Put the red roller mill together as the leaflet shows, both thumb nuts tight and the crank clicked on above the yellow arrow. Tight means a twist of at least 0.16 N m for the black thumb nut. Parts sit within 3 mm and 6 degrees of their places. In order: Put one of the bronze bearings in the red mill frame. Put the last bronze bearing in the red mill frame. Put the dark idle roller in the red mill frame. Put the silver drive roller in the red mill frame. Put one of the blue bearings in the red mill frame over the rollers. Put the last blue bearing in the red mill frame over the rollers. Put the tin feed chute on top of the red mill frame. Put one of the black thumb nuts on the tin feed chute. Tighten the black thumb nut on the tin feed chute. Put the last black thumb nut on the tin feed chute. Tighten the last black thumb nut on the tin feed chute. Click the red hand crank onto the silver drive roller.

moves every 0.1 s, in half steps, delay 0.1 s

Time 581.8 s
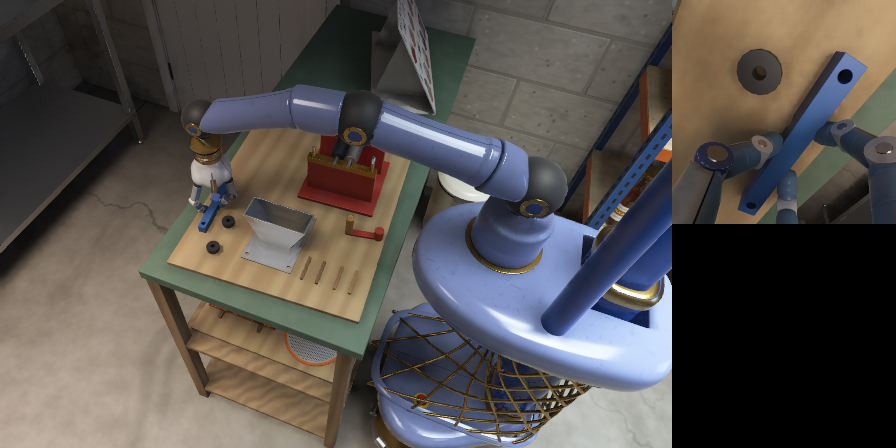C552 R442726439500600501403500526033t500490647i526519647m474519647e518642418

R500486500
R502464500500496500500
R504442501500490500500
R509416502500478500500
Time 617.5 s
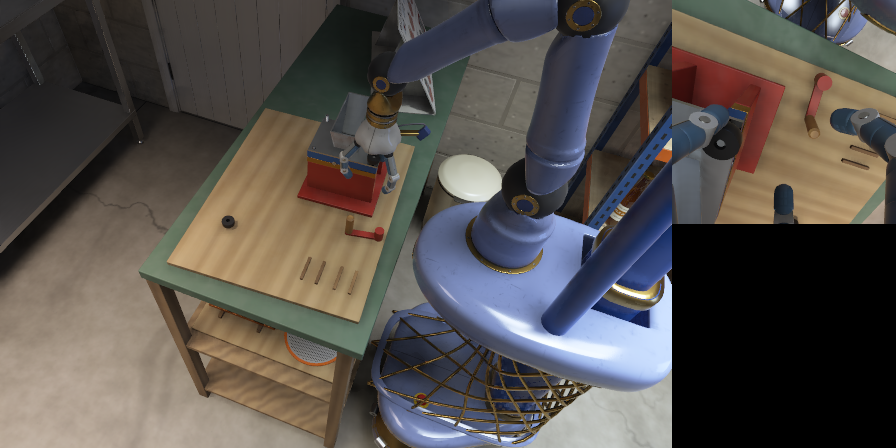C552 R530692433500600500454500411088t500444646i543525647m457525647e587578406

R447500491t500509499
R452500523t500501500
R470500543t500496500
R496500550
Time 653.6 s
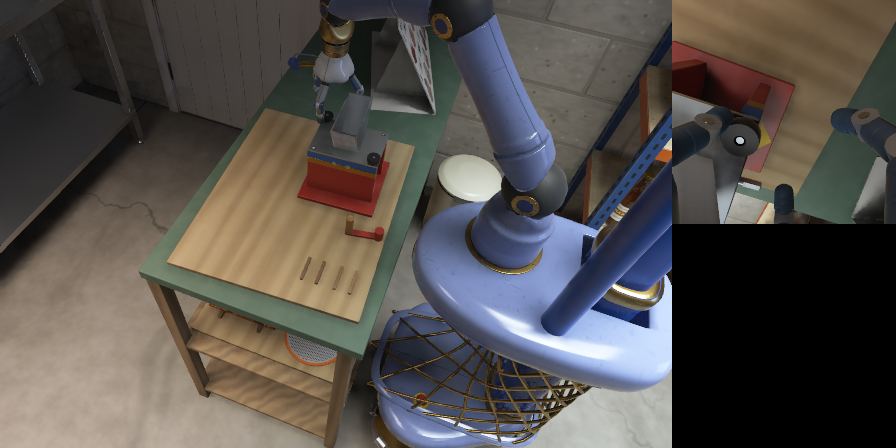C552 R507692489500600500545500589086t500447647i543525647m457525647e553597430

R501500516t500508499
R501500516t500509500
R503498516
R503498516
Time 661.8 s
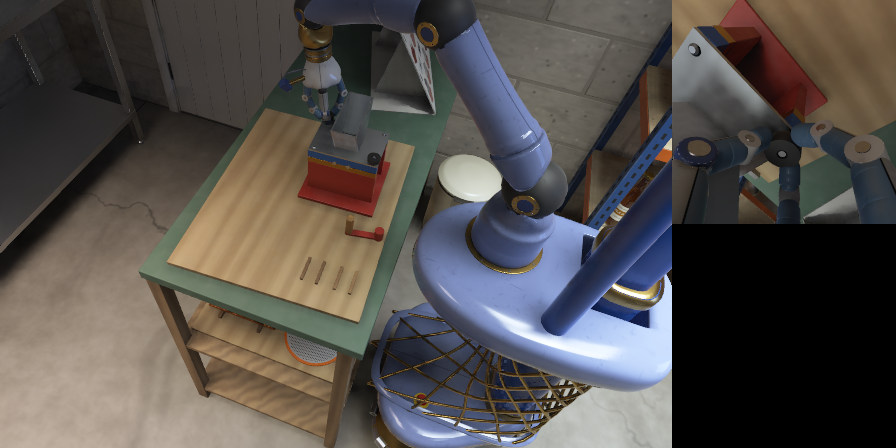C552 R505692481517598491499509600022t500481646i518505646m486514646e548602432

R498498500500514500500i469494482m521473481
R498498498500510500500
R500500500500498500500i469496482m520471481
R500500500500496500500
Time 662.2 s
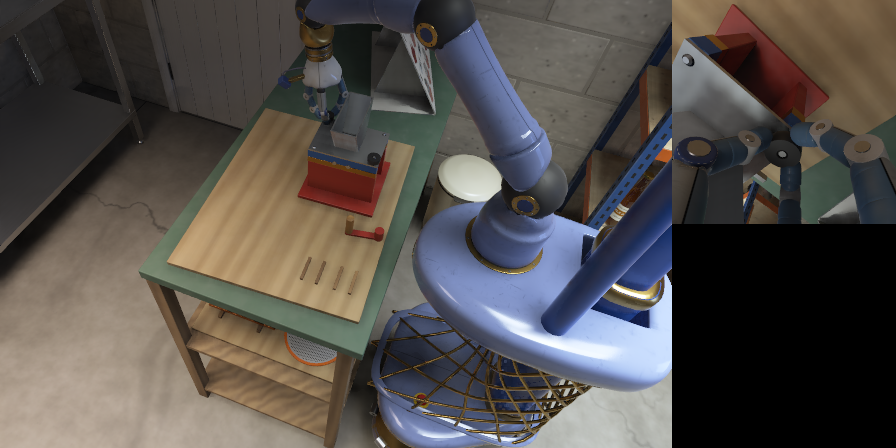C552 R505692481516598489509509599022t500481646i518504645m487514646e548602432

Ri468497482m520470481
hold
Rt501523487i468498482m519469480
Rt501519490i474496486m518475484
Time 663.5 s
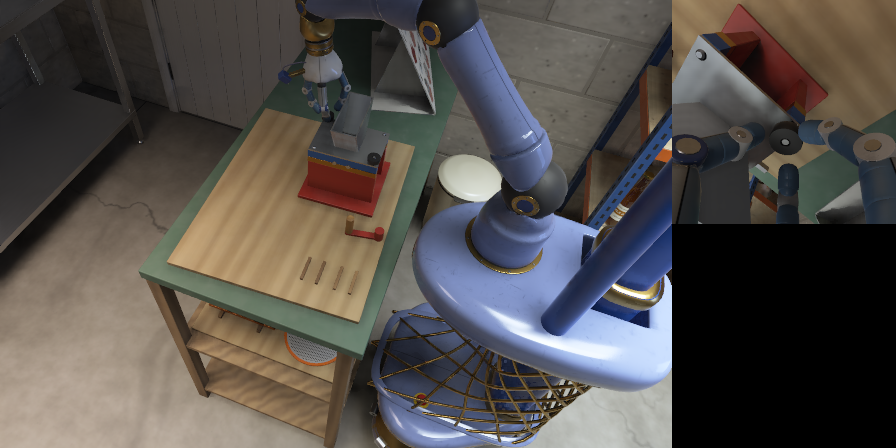C552 R505688481516598490508509599035t500474647i523509646m480516647e549601432

R500426500i501503500m498499500
R500408500t500499500i501502500
R500396500
R502404500
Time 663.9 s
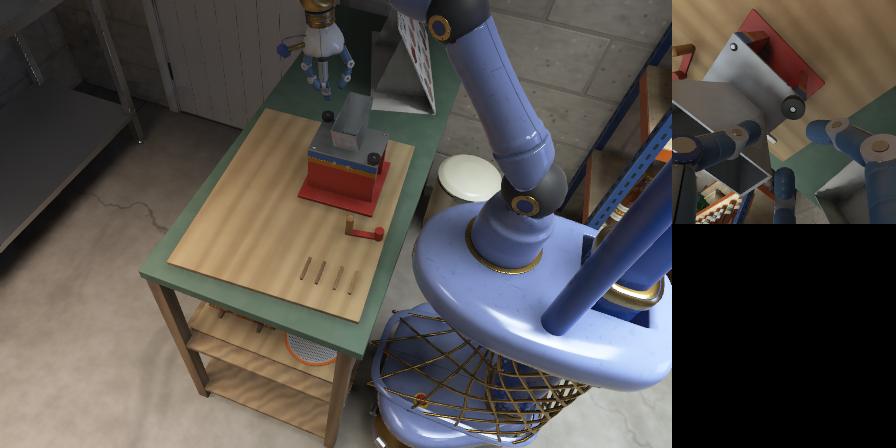C552 R505670481516598490508509599043t500470647i526514647m475515646e552598430

R502424500
R500456500
hold
hold
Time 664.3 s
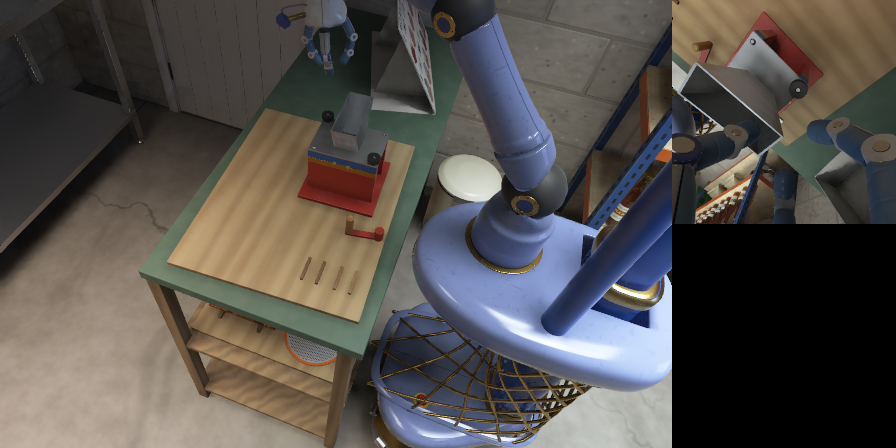C552 R505656481516598490508509599043t500470647i526515647m475515646e553596430

hold
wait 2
B499502497
B498505494
B497508491
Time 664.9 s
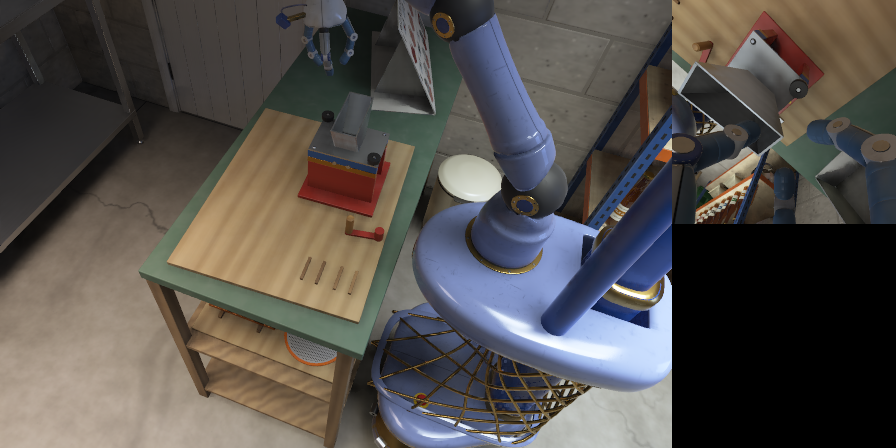C552 R506656481516598490508509599043t500470647i526515647m475515646e553597430

B495510488
B494513484
R502498500 B493516481
B492519478
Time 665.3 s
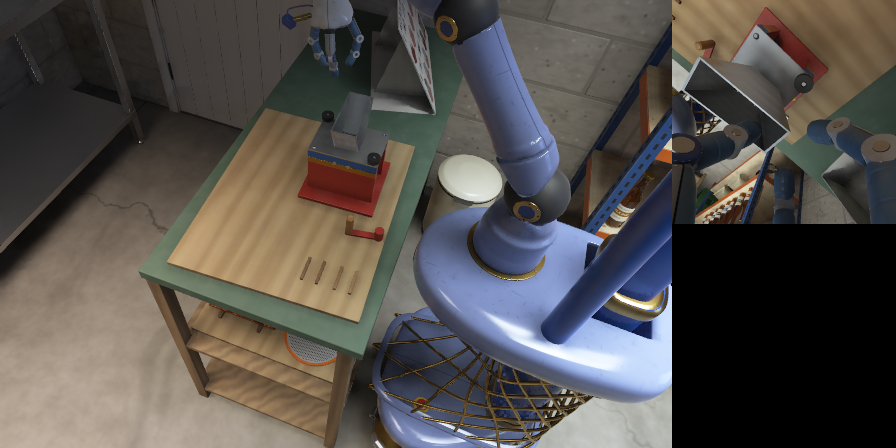C552 R509656480516598489512509599043t500470647i526515647m475515646e555597427

B491521476
B490523473
B489526469
B489529466
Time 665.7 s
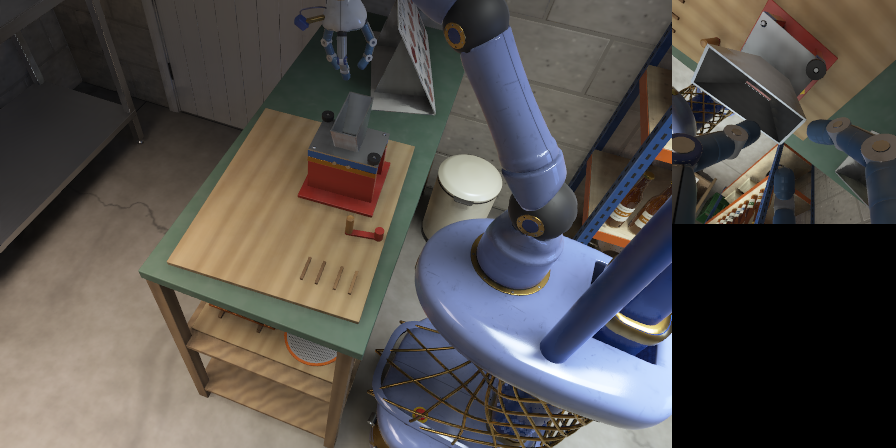C552 R516656477515598488519509598043t500470647i526515647m475515646e558597422

B488531464
B487532462
B486534459
B485537457
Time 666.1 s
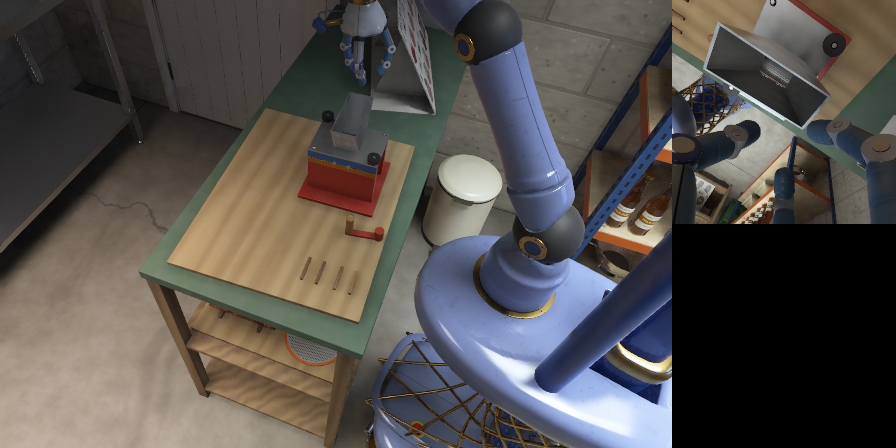C552 R525656473513598486529509595043t500470647i526515647m475515646e561597413

B484539455
B484541452
B483542451
B483543449
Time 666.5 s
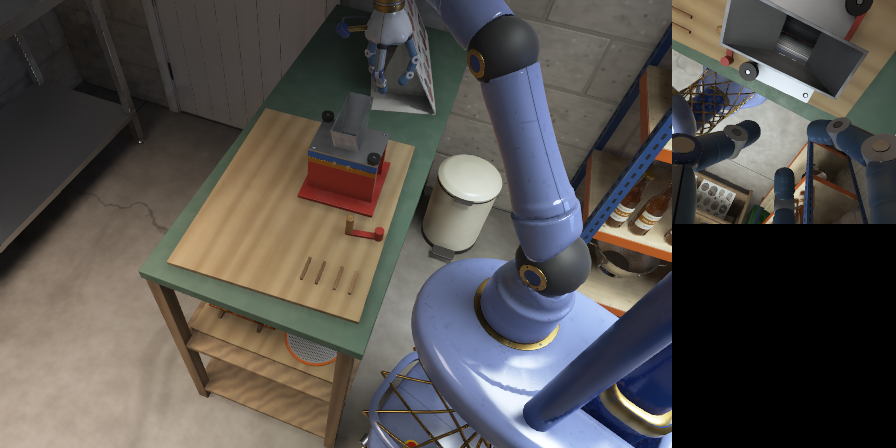C552 R537656466511598485542509590043t500470647i526515647m475515646e564597402

B483544448
B482546446
B481547446
B481548444
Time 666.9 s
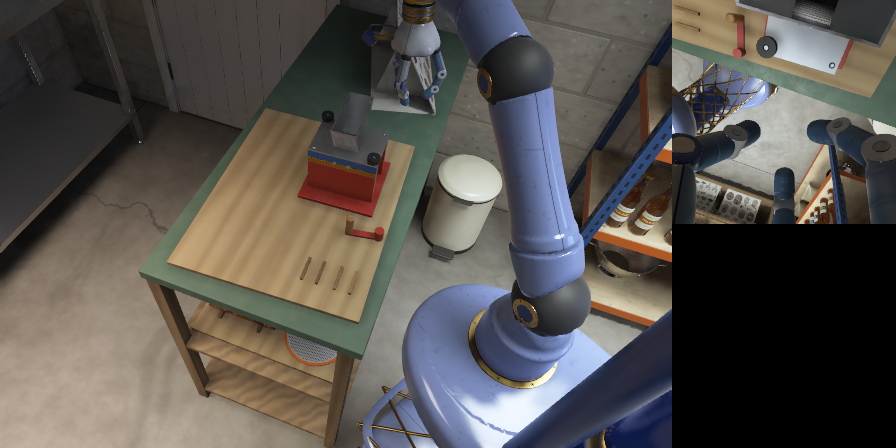C552 R549656456509598483556509582043t500470647i526515647m475515646e565597389

B482548443
B482548443
B481549442
B480550443
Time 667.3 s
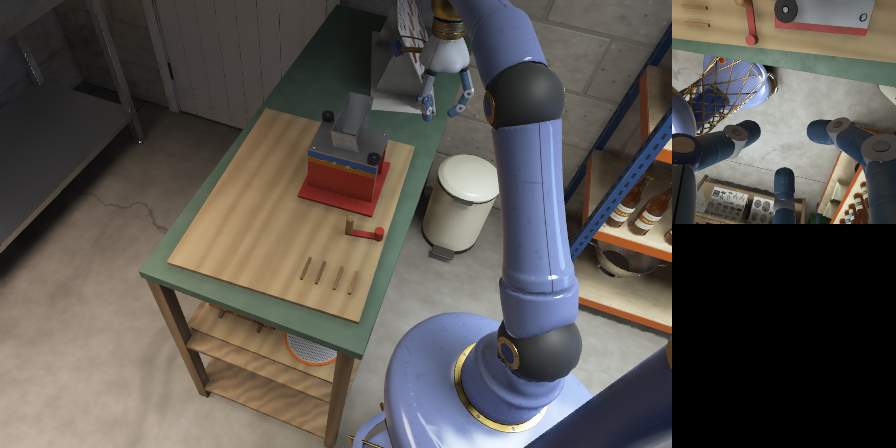C552 R559656446506598482568509573043t500470647i526515647m475515646e564597374

B480550442
B481549442
B481549443
B481549443
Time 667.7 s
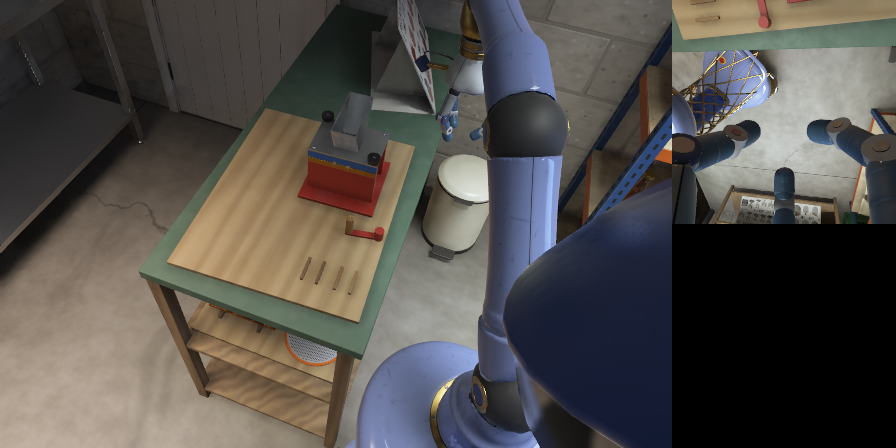C552 R568656431503598481579509560043t500470647i526515647m475515646e561597360

B481548444
B482547445
B482546446
B482546447
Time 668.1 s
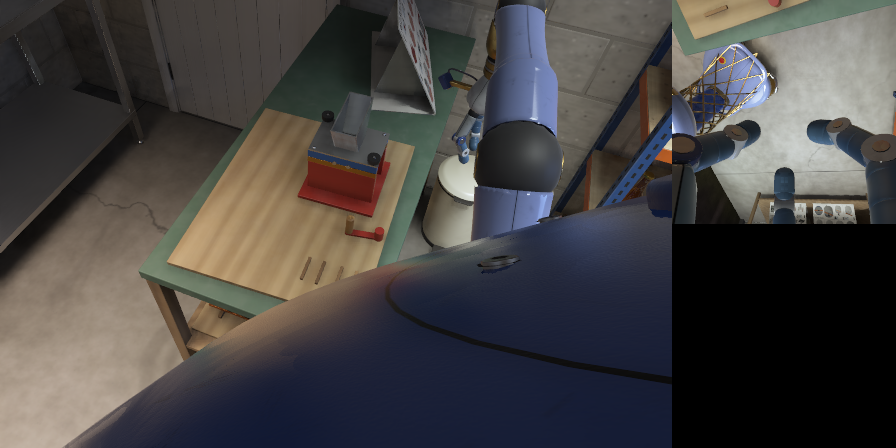C552 R575656413499598481589509544043t500470647i526515647m475515646e555597347

B482545448
B483543449
B484541452
B485540453
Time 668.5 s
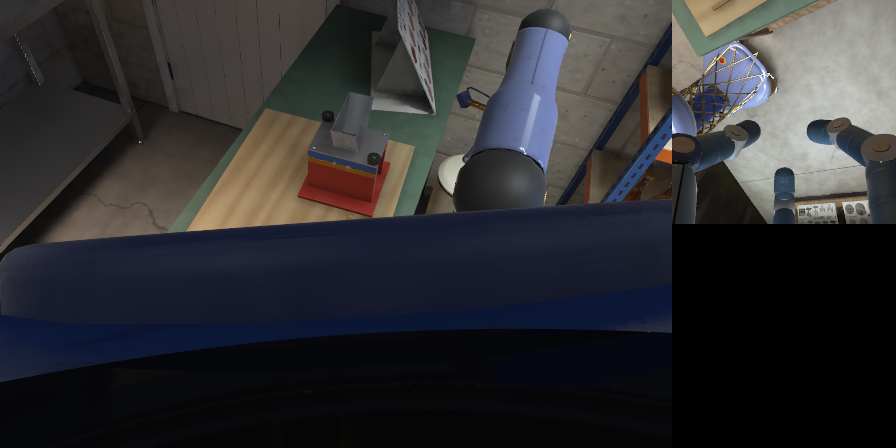C552 R578656398496598481595509529043t500470647i526515647m475515646e548597335

B485538455
B485536458
B486534460
B487532463
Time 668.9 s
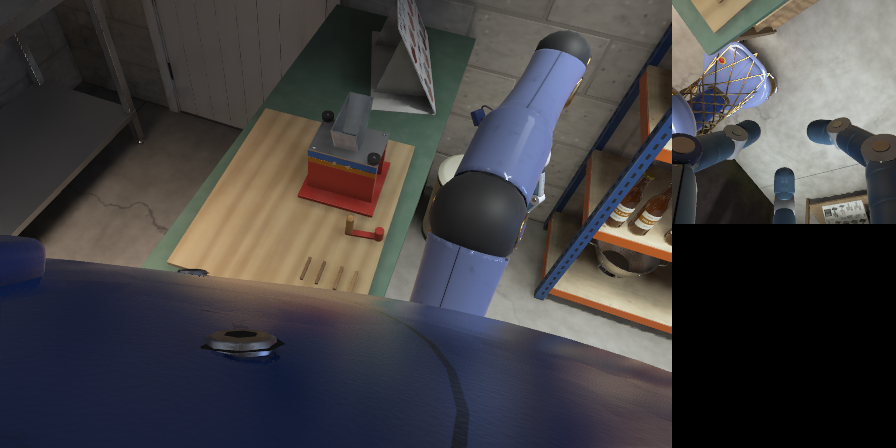C552 R578656385494598482598509516043t500470647i526515647m475515646e540597327

B488530465
B489527468
B489525470
B490522473
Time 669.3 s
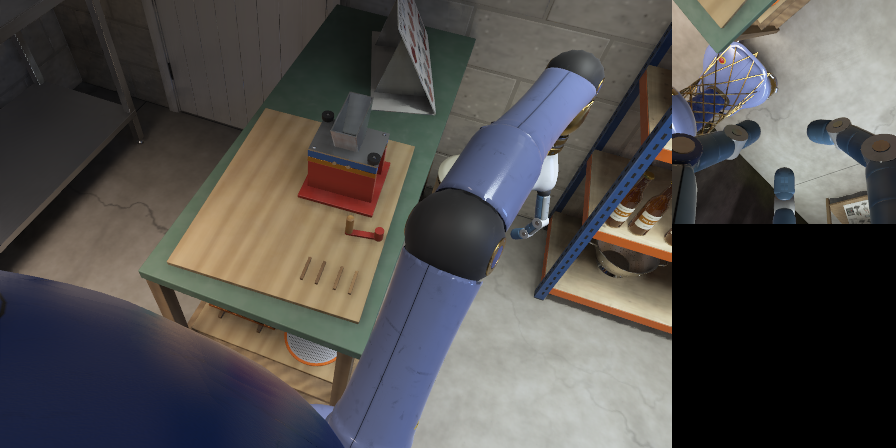C552 R578656375492598483599509505043t500470647i526515647m475515646e533597321

B492520476
B493517480
B494515483
B495512486
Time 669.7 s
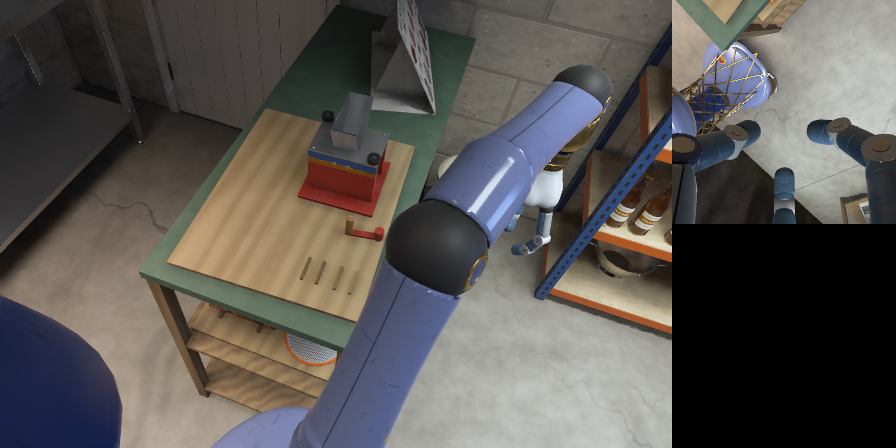C552 R577656368491598483600509498043t500470647i526515647m475515646e529597317

B496510489
B497507492
B498504495
B499502498
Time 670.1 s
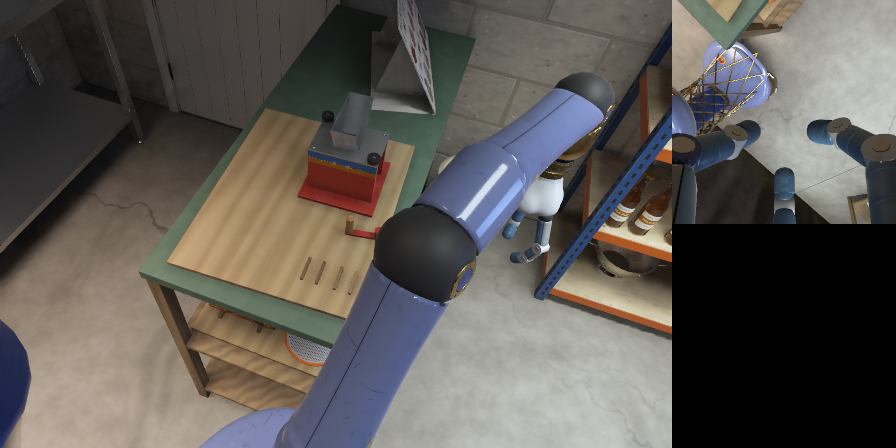C552 R576656364490598484599509494043t500470647i526515647m475515646e526597316

B501506500
B504514500
B507524500
B510533500
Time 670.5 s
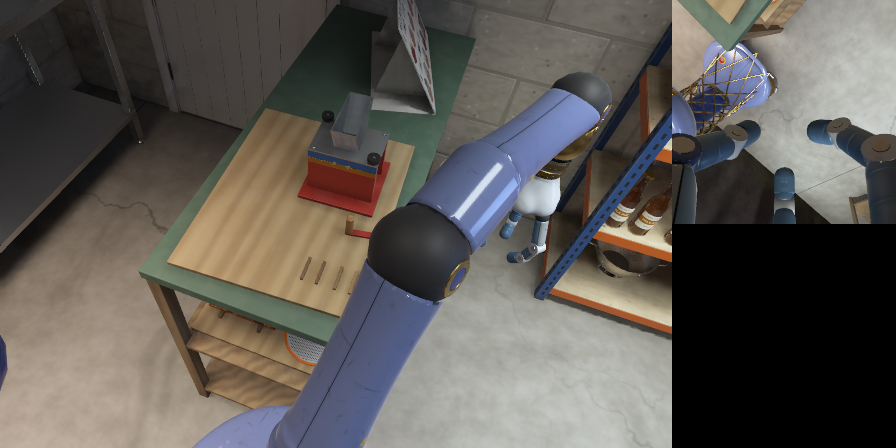C552 R573656365490598484599509494043t500470647i526515647m475515646e523597317

B512541500
B513548500
B515553500
B517559499
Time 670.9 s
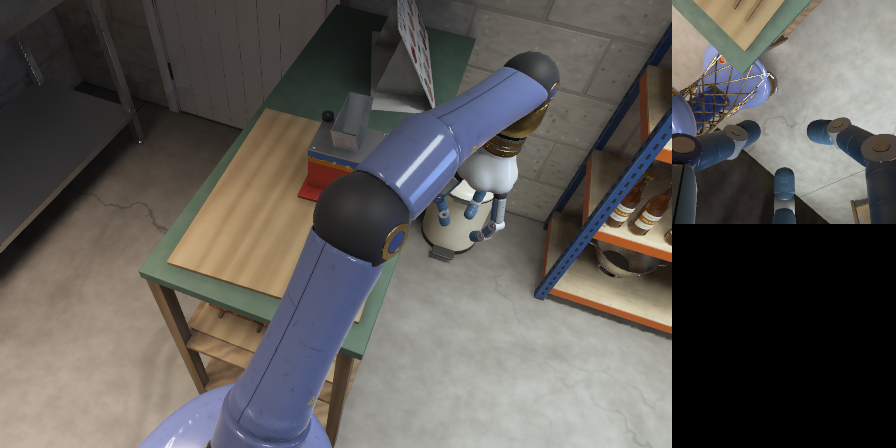C552 R559656376490598484599509494043t500470647i526515647m475515646e509597327

B517563499
B518565500
B519566500
B519566500
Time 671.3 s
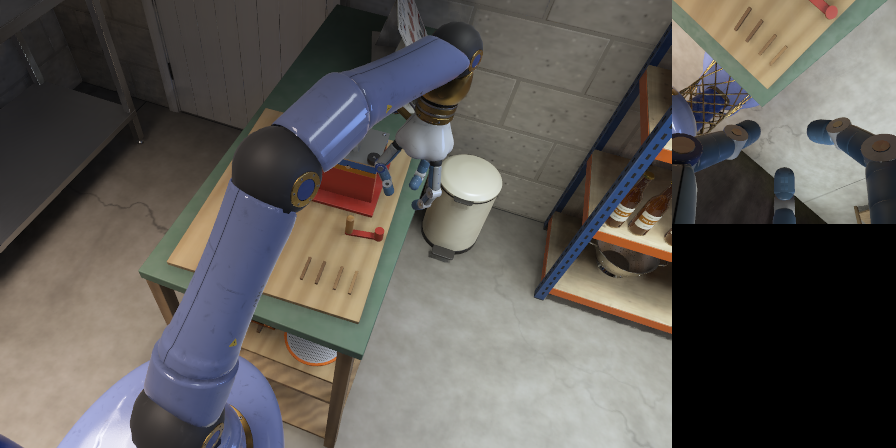C552 R536656392490598484599509494043t500470647i526515647m475515646e486597344

B518564500
B516560500
B515556499
B514550500
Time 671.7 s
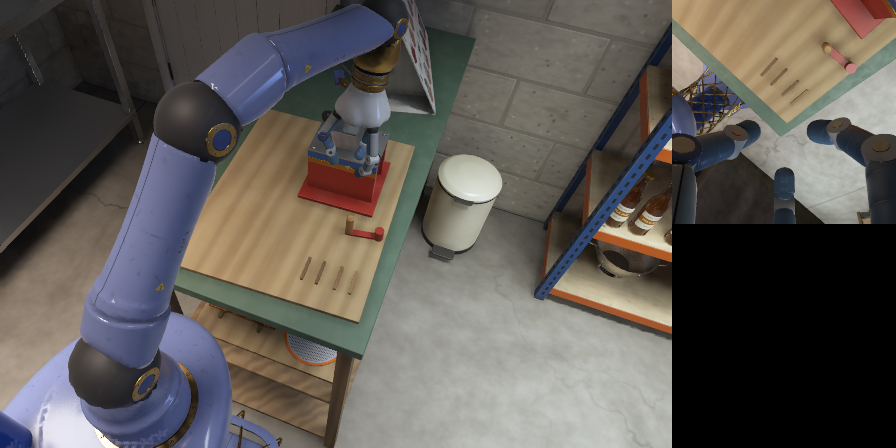C552 R513656409490598484599509494043t500470647i526515647m475515646e463597360

B513544500
B510536500
B507528500
B505519500
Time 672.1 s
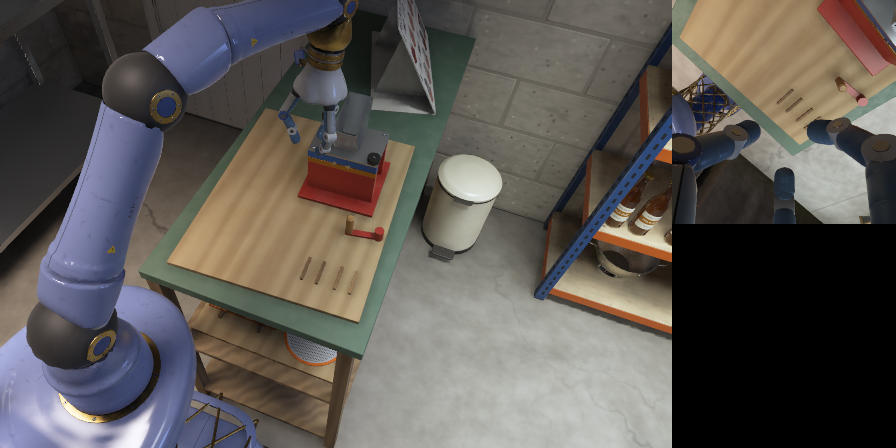C552 R496656421490598484599509494043t500470647i526515647m475515646e446597372

B503509500
hold
hold
hold
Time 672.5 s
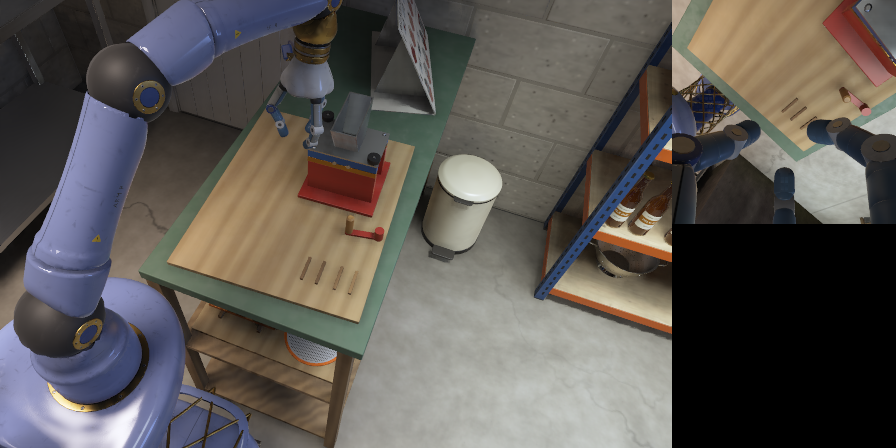C552 R492656423490598484599509494043t500470647i526515647m475515646e442597375

hold
hold
R513490501505476503500t500501500i499500500
R526484505511452506500t500503499i497498499m502498499
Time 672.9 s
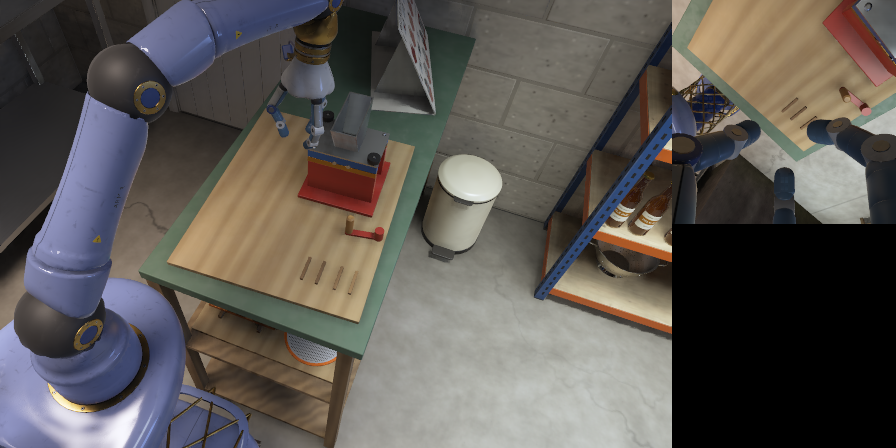C552 R492656423490598484599509494043t500470647i526515647m475515646e442597375

R538500506516432509500t500508498i490495497m509495497
R546522504518420508500t500502499i497499499m502499499
R548536504520414506500t500506499i492496498m507496498
R547542502521412504500t500497501i504502502m496502502
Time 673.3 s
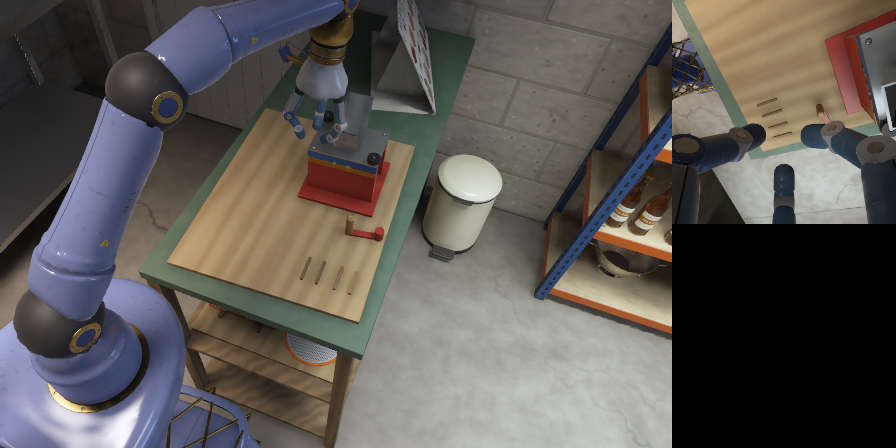C552 R500657425491599490590513541031t500475645i520512645m480512644e448599374

R545546501521410502500
R545548501520410500500
R547548498520412496500
R546550494519414494500
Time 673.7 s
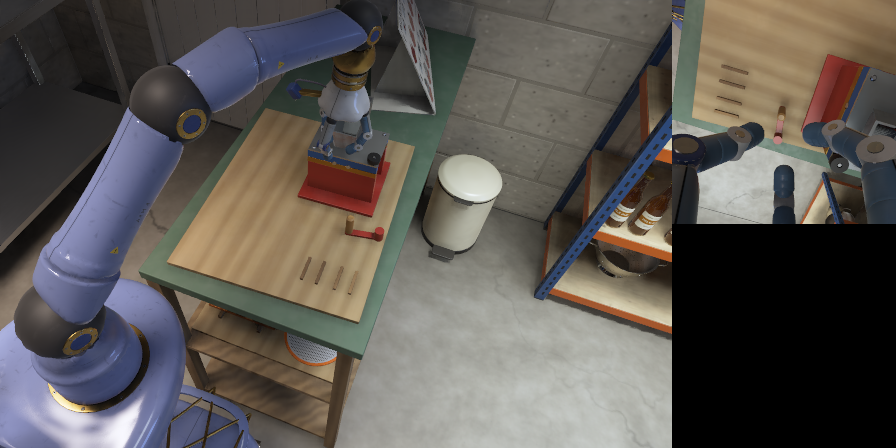C552 R510667425492600499544504590038t500473646i523513647m477514646e455602371

R545550492519414492500
R545552492518412488500
R545556490517412486500
R545560488515412484500
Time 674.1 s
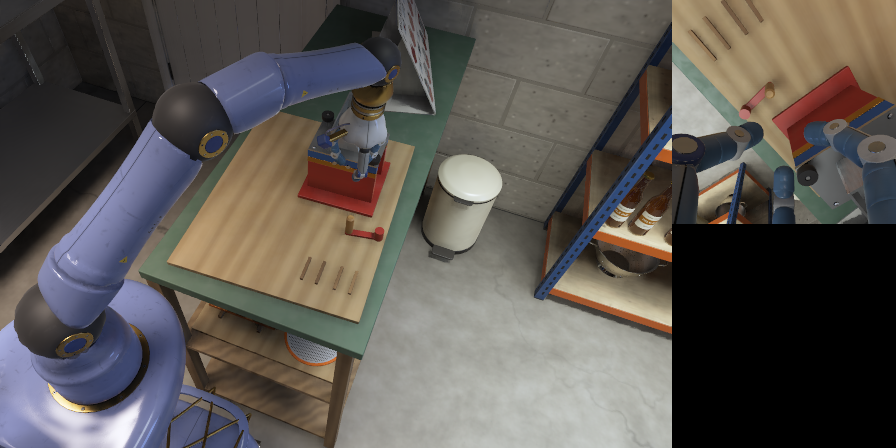C552 R520678425495599509480490598039t500473646i524514647m476514646e462604367

R546562486514412481500
R545564482514414479500
R543568481513414477500
R541574481511418475500
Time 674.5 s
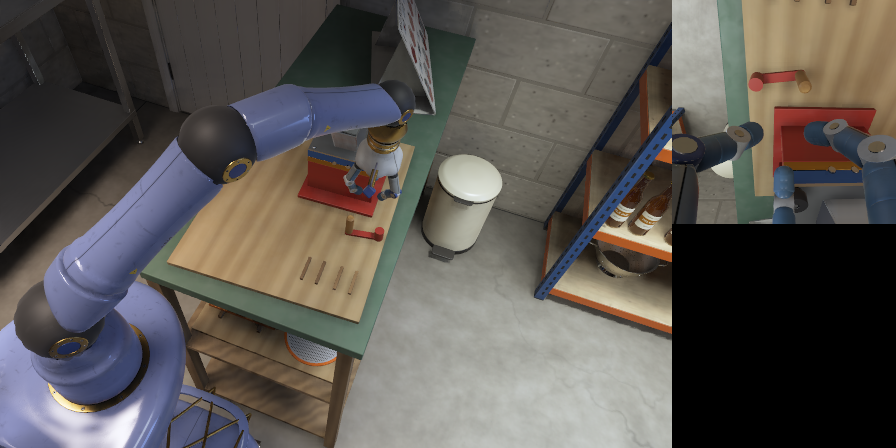C552 R529690423499599517429487569039t500473646i524514647m476514646e470608361

R530572485508438478500
R518564490505462485500
R507542496502482491500
R502520500500494498500
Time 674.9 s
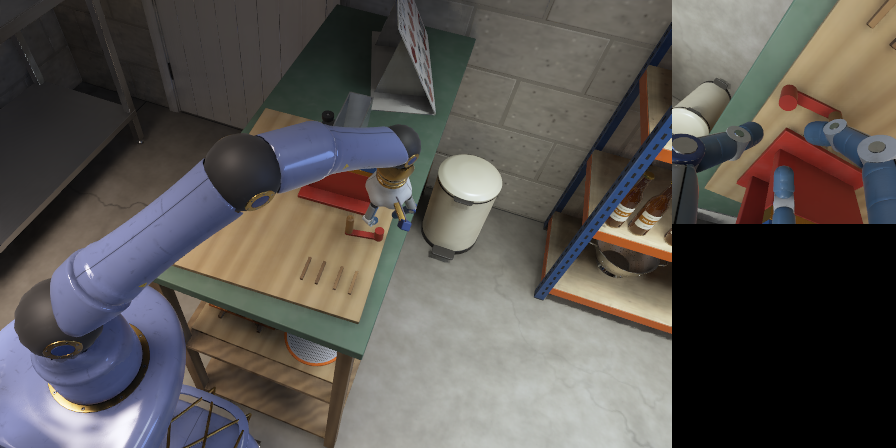C552 R537707419504597524402498520039t500473646i524514647m476514646e477614356

R500506502
hold
hold
hold
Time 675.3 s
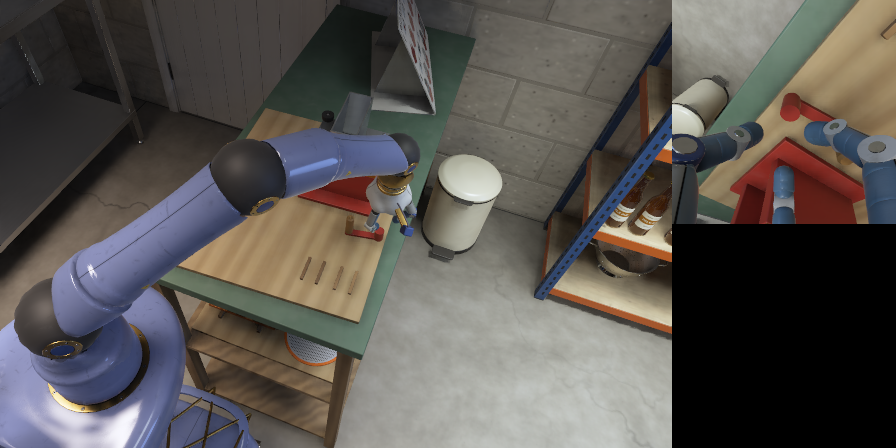C552 R537710419504597524402499518039t500473646i524514647m476514646e478615356

hold
R498518500
R498538500
R498550502500498500500
R500552502
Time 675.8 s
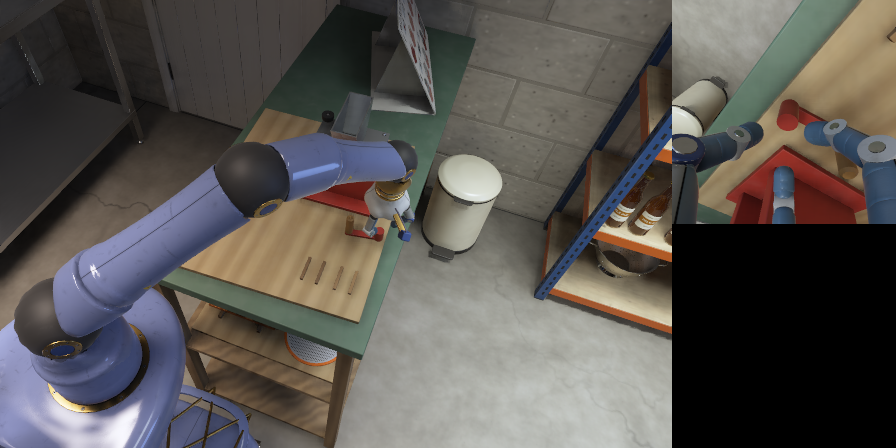C552 R537714419503597524402499518039t500473646i524514647m476514646e479617357

R500546500
R500534498
R500520498
R500510500
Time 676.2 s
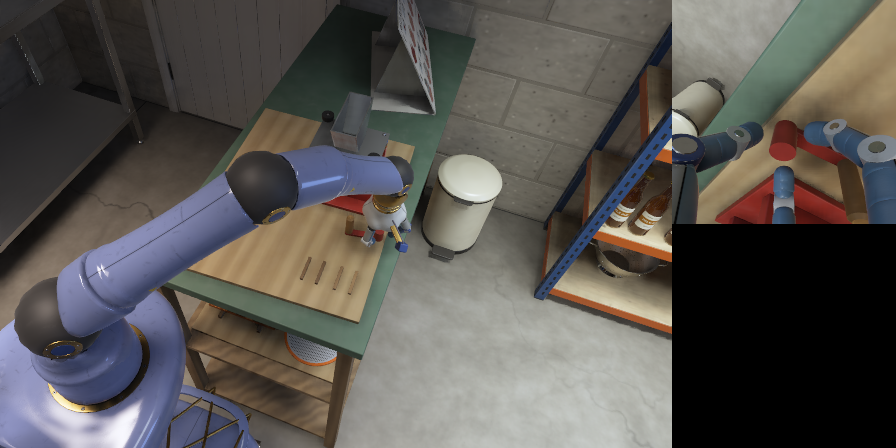C552 R537724419503597524401499517039t500473646i524514647m476514646e482622358

R500504500
hold
hold
Rt500504500i495497500m504498500
hold
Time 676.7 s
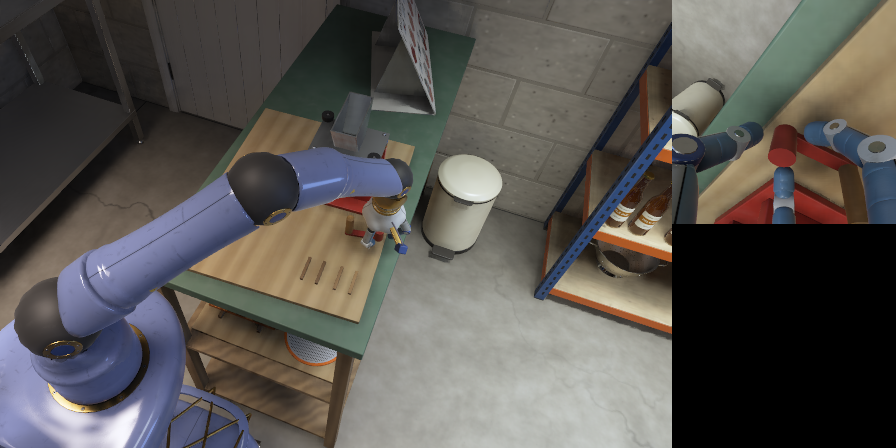C552 R537725419504597524401499517039t500473646i524514647m476514646e482623358

Rm504498500
Rt500504500i495497499m504498500
Rt500504501i495497500m504498500
Rm504497500
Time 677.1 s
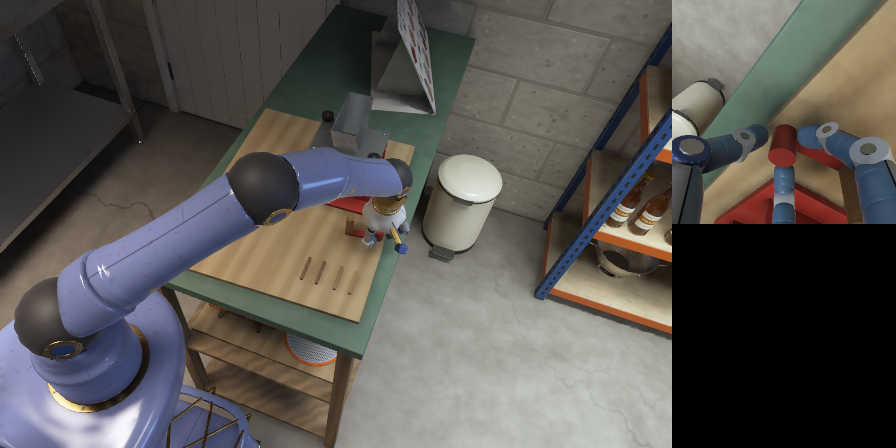C552 R537725419504597524401499517027t500478646i518510646m481511647e482623358

Rt500504500i496498500m504497500
Rt500506500i495497500m504497500
Rt500506500i499500500m501500500
Rt500504498i495497497m505497497
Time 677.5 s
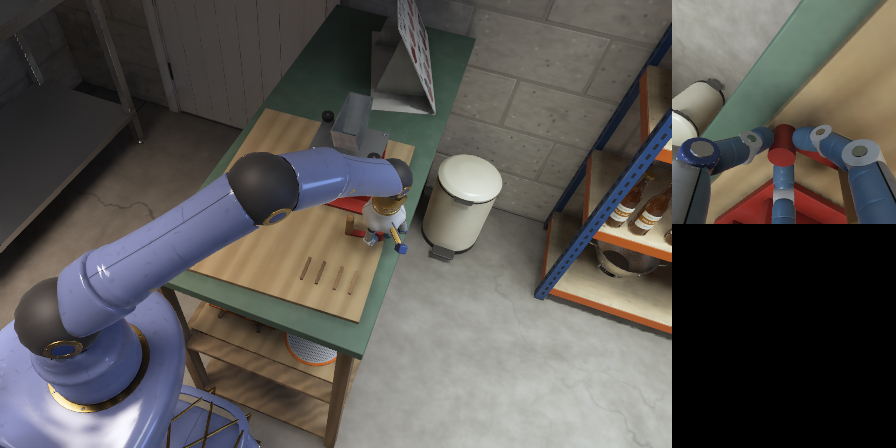C552 R537725419504597524401499517019t500482647i514508647m484509647e482623358

Rt500511494i484491490m516491491
Rt500518489i475485482m526485483
Rt500521488i472484480m527484481
Ri473485481
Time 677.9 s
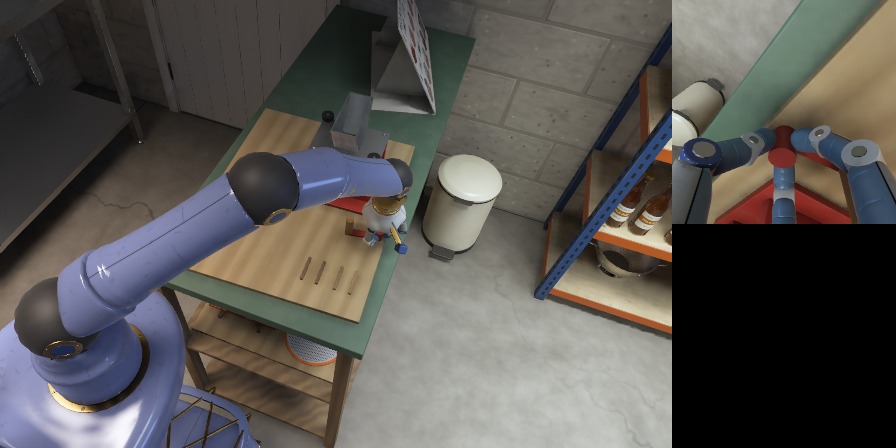C552 R537725419504597524401499517016t500484646i513507646m485509646e482623358

hold
hold
R500494500
R500486500
R500470500
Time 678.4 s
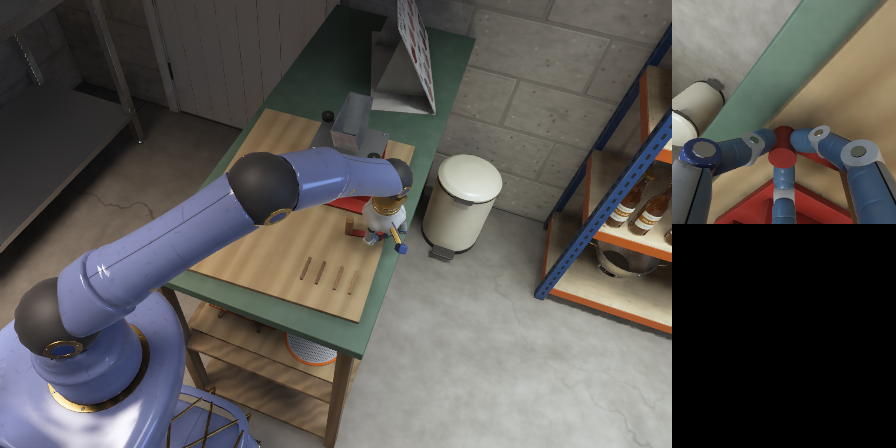C552 R537725419504597524401499517015t500484646i513507646m485509646e482623358

R500454500
R500446500
R498452500
R498472500
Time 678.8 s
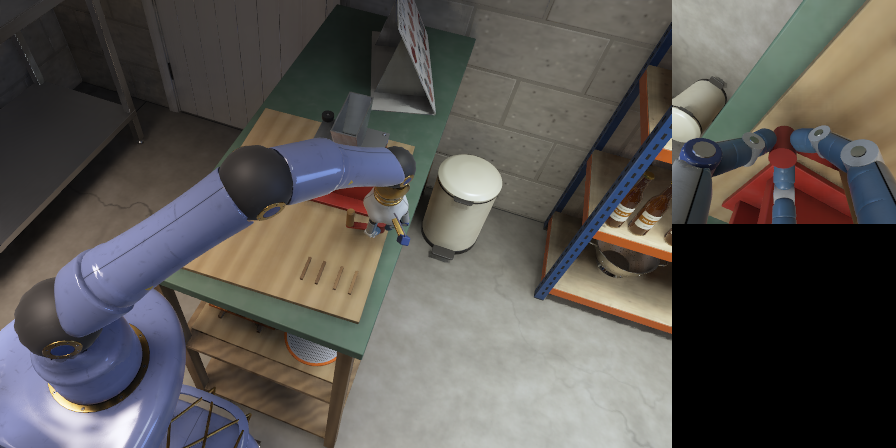C552 R537716419504597524401500517015t500484646i513507646m485509646e480618357

hold
R500498500
hold
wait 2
B500501499
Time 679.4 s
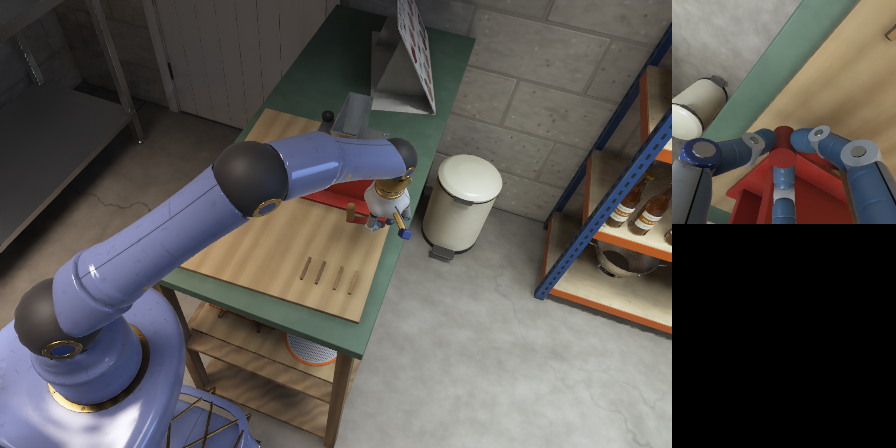C552 R537712419504597524401500517015t500484646i513507646m485509646e479616356

B499504494
B498509487
B497513481
Ri473487481 B497517475
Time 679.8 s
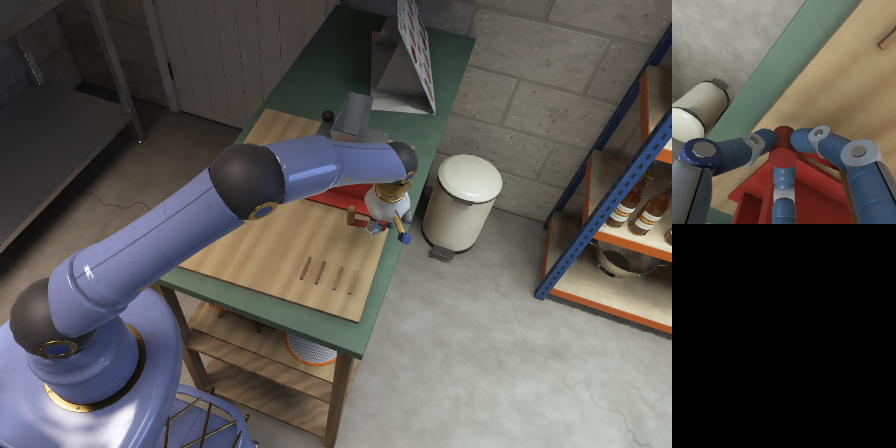C552 R537713416504597524402499519015t500484646i513507646m485509646e478616355

B496522468
B495526461
B495530456
B494534450
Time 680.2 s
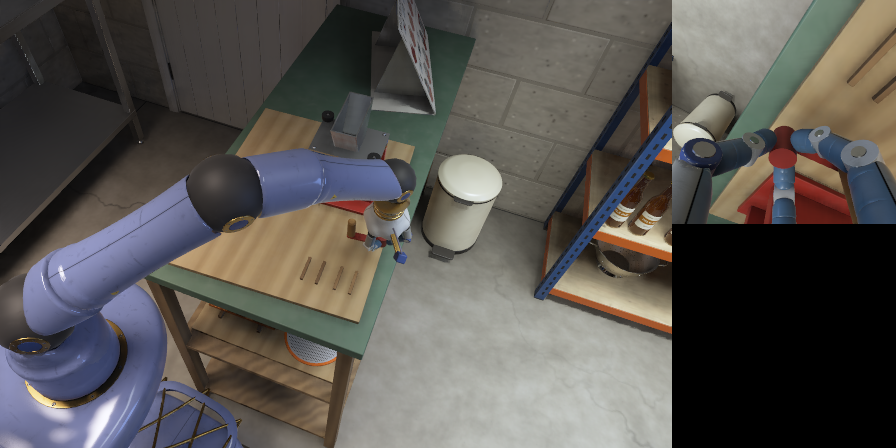C552 R537712404507597523404500529015t500484646i513508646m485509646e472617350

B494537445
B493540440
B493544435
B493546431
